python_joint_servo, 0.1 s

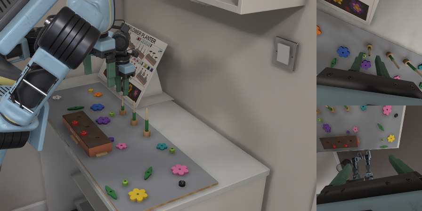R joints 15 141 48 114 -38 86 -129, 375 -214 336, 0 0 -100, 0 -100 0, 110. L joints 126 5 -95 47 97 -91 42, 654 68 114, 0 0 -100, 0 -100 0, 36. Torso joints 354. Base. Camera -214 -1161 784, 59 68 -44, 76 -65 1
right.servo_j([0.256, 2.462, 0.830, 1.991, -0.662, 1.500, -2.243])
right.gripper.move(0.110)
left.servo_j([2.203, 0.086, -1.651, 0.818, 1.694, -1.584, 0.729])
left.gripper.move(0.036)
torso.move(0.354)
base.move(0.000, 0.000, 0.000)

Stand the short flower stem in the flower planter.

left.servo_j([2.181, 0.088, -1.654, 0.827, 1.681, -1.565, 0.735])
